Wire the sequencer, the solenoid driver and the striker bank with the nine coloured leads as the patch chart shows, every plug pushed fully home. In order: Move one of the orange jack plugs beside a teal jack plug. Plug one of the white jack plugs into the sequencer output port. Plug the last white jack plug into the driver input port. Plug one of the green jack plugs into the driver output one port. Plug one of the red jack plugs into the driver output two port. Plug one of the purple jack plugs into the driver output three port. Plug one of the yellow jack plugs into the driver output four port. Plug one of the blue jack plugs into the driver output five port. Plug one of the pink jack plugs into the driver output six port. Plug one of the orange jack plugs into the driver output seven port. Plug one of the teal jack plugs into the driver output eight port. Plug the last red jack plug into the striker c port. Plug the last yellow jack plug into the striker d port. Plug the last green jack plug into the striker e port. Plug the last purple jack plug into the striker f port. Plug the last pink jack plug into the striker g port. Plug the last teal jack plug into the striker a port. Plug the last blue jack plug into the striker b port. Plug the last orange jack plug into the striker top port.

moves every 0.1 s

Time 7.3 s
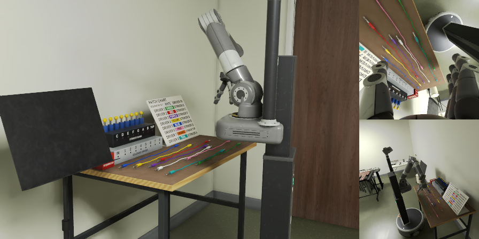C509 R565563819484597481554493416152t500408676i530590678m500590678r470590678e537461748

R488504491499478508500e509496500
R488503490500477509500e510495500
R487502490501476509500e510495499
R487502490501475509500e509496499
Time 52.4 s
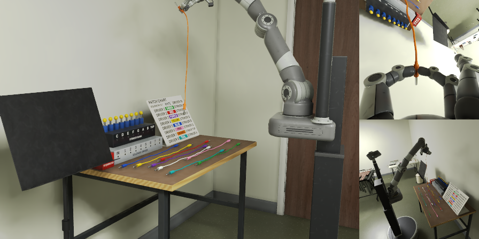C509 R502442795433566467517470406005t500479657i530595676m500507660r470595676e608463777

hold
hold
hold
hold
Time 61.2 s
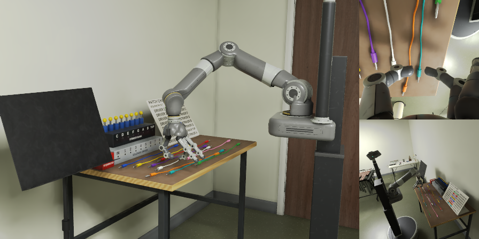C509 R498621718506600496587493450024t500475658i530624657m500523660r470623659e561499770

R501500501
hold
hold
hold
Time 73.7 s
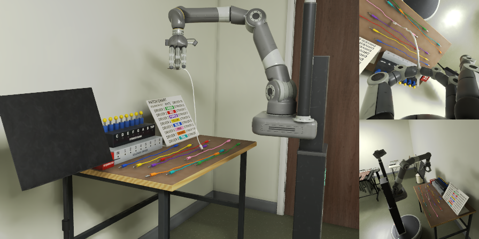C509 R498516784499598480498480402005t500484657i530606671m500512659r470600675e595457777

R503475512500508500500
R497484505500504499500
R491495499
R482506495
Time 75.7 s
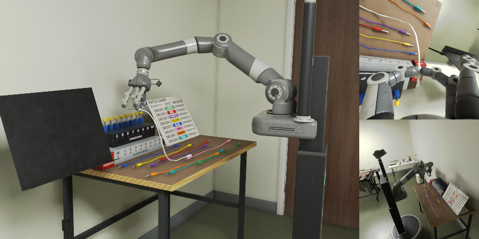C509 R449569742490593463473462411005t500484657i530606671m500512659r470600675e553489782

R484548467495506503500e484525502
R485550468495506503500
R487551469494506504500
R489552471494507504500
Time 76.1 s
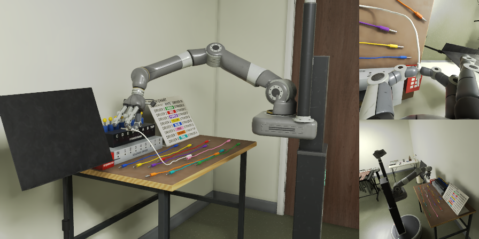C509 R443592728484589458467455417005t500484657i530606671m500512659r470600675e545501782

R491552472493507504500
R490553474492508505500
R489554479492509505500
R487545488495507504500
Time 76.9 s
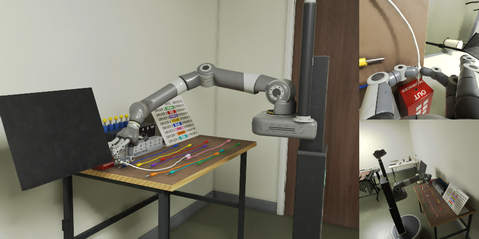C509 R432625716471581450459442430005t500484657i530606671m500512659r470600675e536526781

hold
R500499501
hold
hold
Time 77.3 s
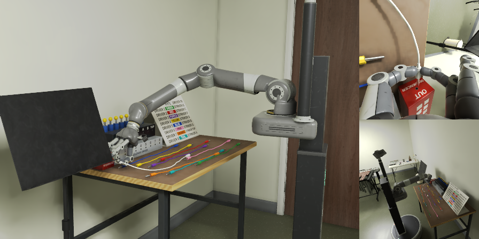C509 R431626717471581450459442430005t500484657i530606671m500512659r470600675e536527781

hold
R497500502
R495502505
R493502506
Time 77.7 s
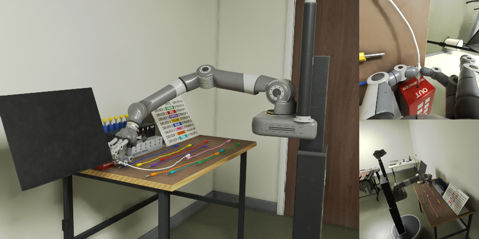C509 R430626718471581450459442430005t500484657i530606671m500512659r470600675e535528781

R492500505
R491499506
R490500506
R489500507
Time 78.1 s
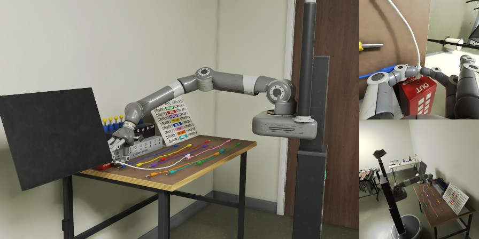C509 R426626720471581449459442430005t500484657i530606671m500512659r470600675e534531779

R489499508
R489499508
R488499509
R488499509
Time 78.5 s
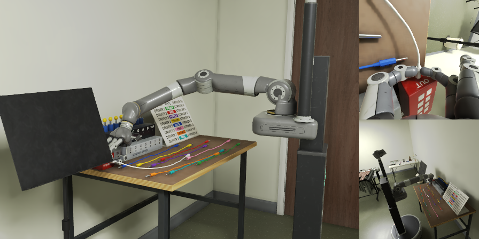C509 R422626722471581449459442430005t500484657i530606671m500512659r470600675e532534776

R490500507
hold
hold
hold
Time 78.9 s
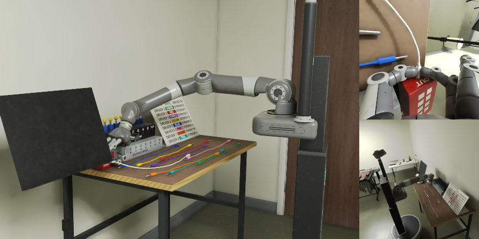C509 R422626722471581449459442430005t500484657i530606671m500512659r470600675e532535775

R498499503t500508496m500486492
R501498500t500499500m500499500
R502498499t500498500m500501500
Rt500497499m500502499
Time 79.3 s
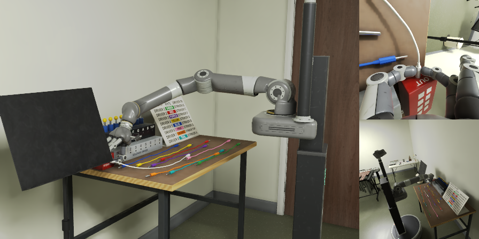C509 R422626723471581450459442430009t500482657i530606671m500513660r470600675e532533776

Rt500497499m500503499
R501499501t500493500i500505496m500509500r500507496
R504492505t500495501i500510493r500515491
R509483509501501500500i500514489r500519487
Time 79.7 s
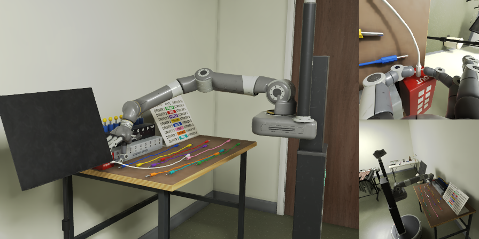C509 R423623724471581450459442430021t500476657i530613667m500521660r470610669e533532778

R519474518503506498500i500512491r500516488e516463519
R529469525506511495500i500509493r500510492e522447518
R534470529508517493500i500506495r500509492
R535475528509521491500r500508493
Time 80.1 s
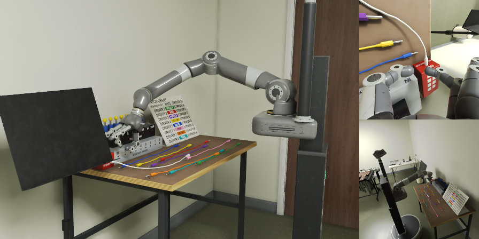C509 R436611735468588464441452435024t500476658i530623659m500522660r470620661e542510784

R537479529508523490500i500502498r500505496
R540481532507524489500r500505496
R544485534507523488500r500502498
R545488532506523488500i500502498
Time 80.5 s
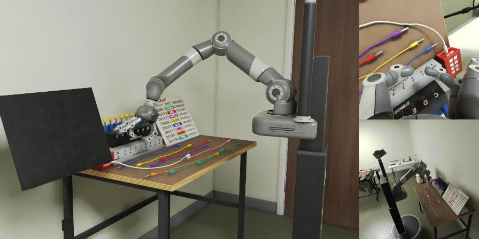C509 R454604749473595484415468457024t500475658i530622659m500522660r470624658e553486777

R546493531505523488500i500503497
R548498531504522488500r500502498
R549502530503522488500
R549506529502522488500
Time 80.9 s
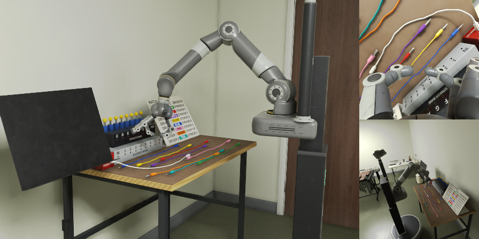C509 R476603763485599496402485488024t500476658i530622659m500523660r470623659e562473771

R549510528501523490500
R549514528501523493500
R549518527501524496500
R547521525501525498500
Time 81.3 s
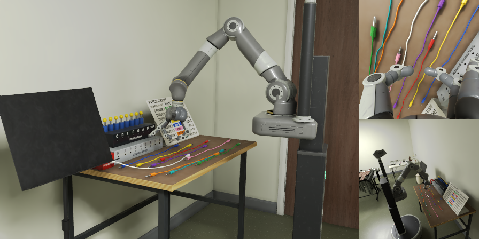C509 R497610775493600501403493525024t500476658i530622659m500523660r470623659e568468770

R544523523500525499500
R539524521501524500500
R528520515501517500500
R514512506500508499500
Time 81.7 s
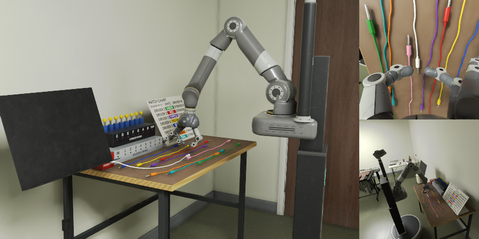C509 R512619783493600503415492553024t500475658i530622659m500523660r470623659e569467770

R505505502
R501502501
hold
hold
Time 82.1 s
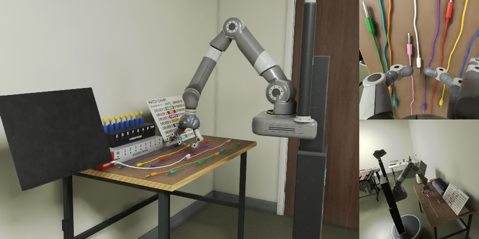C509 R513620784494600503416493553024t500476658i530622659m500523660r470623659e568467770

R500508500501497500500
R500516501501495500500
R500520501500496500500
R500521501500497500500
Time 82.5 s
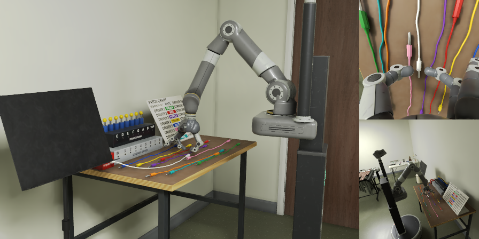C509 R513627784494600503413493548024t500476658i530622659m500523660r470623659e565471772

R500518500500498501500
R499514501
R494507504e495508507
R489502506
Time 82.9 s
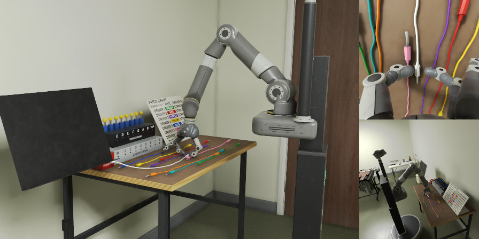C509 R511632785493600503412493547024t500476658i530622659m500523660r470623659e561475774

R494502503
R502503499
R504503498
R502503499t500504500i500502498m500496500r500502498
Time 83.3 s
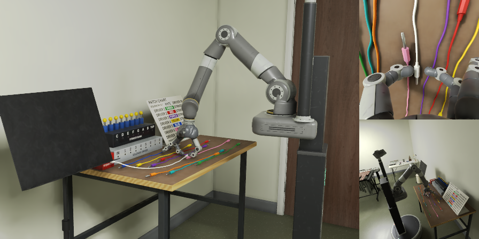C509 R511633785493600503412492547023t500476657i530622659m500522660r470623659e560476775

R501504500m500495500
R501504500t500504501m500495500
Rt500503501i500503497m500495500
Rt500499501m500495500
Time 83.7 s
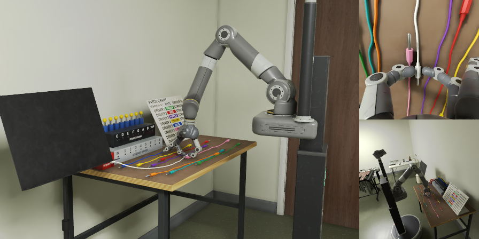C509 R511634785494600503412493547013t500480657i530621660m500516660r470622660e560477775

Rt500497501m500495500
Rm500495500
Rm500495500
Rm500495500
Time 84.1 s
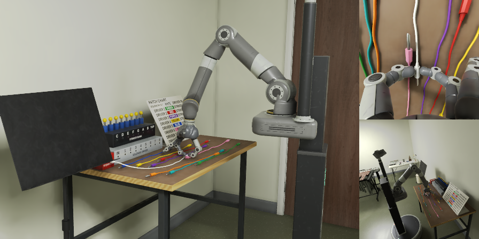C509 R511634785494600503412493547009t500479656i530621661m500511660r470622660e560477775

Rt500500502m500499500
Rt500507499i500502498m500490494r500501499
Rt500514495i500499501m500480486r500498502
R499501500t500517492i500495504m500475482r500494505
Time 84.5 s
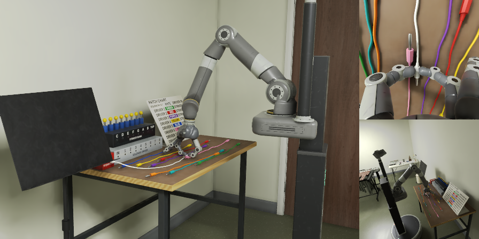C509 R511634785494600503412493547006t500480657i530619662m500509660r470620661e560477775

R498494499t500515493i500494505m500477484r500493506
R496484495500499500500t500516492i500493505m500475483r500492506
R489470484500497500500i500494504m500474482
R481460473500493501500t500516491i500495503m500473481r500497502
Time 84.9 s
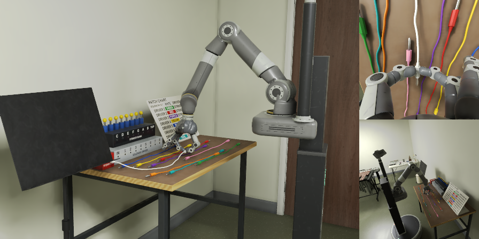C509 R508624780493600503411492544005t500481657i530611668m500510661r470609670e563472772

R474459467501487502500t500517490i500494504m500472480r500499500
R471462465501482502500i500493504m500472479
R470466463501479504500i500493504r500501499
R469469462501477505500
